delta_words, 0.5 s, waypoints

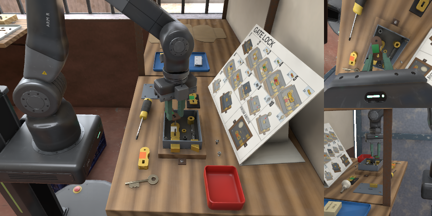R 33 438 556, 0 100 0, 91 0 42, 27. Camera 537, -1 60 80, 100 1 0

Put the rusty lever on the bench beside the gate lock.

R left 3 up 7 away 33 ccw 47 close 27
